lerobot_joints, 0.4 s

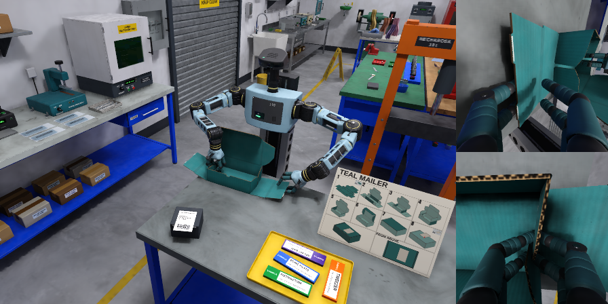R joints 78 33 -83 90 -99 88 -37, 501 -108 29, 0 6 -100, 6 -100 -6, 0, tips 19 -2 127, 19 12 128, -19 5 125, -19 -9 129. L joints 91 75 -111 95 -40 59 -90, 452 262 35, 5 -74 -67, 4 -67 74, 28, tips 19 22 131, 19 -22 131, -19 -22 131, -19 22 131. Torso joints 630. Base. Camera 1651 610 950, -75 -42 -51, -50 86 2
{"right_j1.pos": 77.7, "right_j2.pos": 32.9, "right_j3.pos": -82.6, "right_j4.pos": 90.3, "right_j5.pos": -98.6, "right_j6.pos": 87.8, "right_j7.pos": -36.8, "right_grip.pos": 0, "right_thumb_x.pos": 18.6, "right_thumb_y.pos": -1.7, "right_thumb_z.pos": 127.4, "right_index_x.pos": 18.6, "right_index_y.pos": 12.2, "right_index_z.pos": 127.7, "right_middle_x.pos": -18.6, "right_middle_y.pos": 4.6, "right_middle_z.pos": 124.8, "right_ring_x.pos": -18.6, "right_ring_y.pos": -8.8, "right_ring_z.pos": 128.7, "left_j1.pos": 90.6, "left_j2.pos": 75.4, "left_j3.pos": -111.0, "left_j4.pos": 95.1, "left_j5.pos": -39.6, "left_j6.pos": 59.2, "left_j7.pos": -90.3, "left_grip.pos": 25, "left_thumb_x.pos": 18.7, "left_thumb_y.pos": 22.2, "left_thumb_z.pos": 131.3, "left_index_x.pos": 18.6, "left_index_y.pos": -22.0, "left_index_z.pos": 131.5, "left_middle_x.pos": -18.6, "left_middle_y.pos": -22.1, "left_middle_z.pos": 131.2, "left_ring_x.pos": -18.6, "left_ring_y.pos": 21.8, "left_ring_z.pos": 130.9, "t1.pos": 630.0, "forward.pos": 0.0, "left.pos": 0.0, "turn_left.pos": 0.0}

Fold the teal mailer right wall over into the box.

{"right_j1.pos": 76.0, "right_j2.pos": 32.1, "right_j3.pos": -83.9, "right_j4.pos": 89.1, "right_j5.pos": -100.1, "right_j6.pos": 86.1, "right_j7.pos": -37.0, "right_grip.pos": 0, "right_thumb_x.pos": 18.3, "right_thumb_y.pos": 7.5, "right_thumb_z.pos": 124.8, "right_index_x.pos": 18.6, "right_index_y.pos": -4.9, "right_index_z.pos": 120.3, "right_middle_x.pos": -18.6, "right_middle_y.pos": -8.6, "right_middle_z.pos": 118.1, "right_ring_x.pos": -18.6, "right_ring_y.pos": 7.1, "right_ring_z.pos": 120.4, "left_j1.pos": 98.0, "left_j2.pos": 76.2, "left_j3.pos": -106.7, "left_j4.pos": 101.7, "left_j5.pos": -43.2, "left_j6.pos": 62.7, "left_j7.pos": -76.5, "left_grip.pos": 25, "left_thumb_x.pos": 18.7, "left_thumb_y.pos": 22.2, "left_thumb_z.pos": 131.2, "left_index_x.pos": 18.6, "left_index_y.pos": -21.8, "left_index_z.pos": 131.4, "left_middle_x.pos": -18.6, "left_middle_y.pos": -21.6, "left_middle_z.pos": 130.8, "left_ring_x.pos": -18.6, "left_ring_y.pos": 22.2, "left_ring_z.pos": 131.0, "t1.pos": 629.0, "forward.pos": 0.0, "left.pos": 0.0, "turn_left.pos": 0.0}
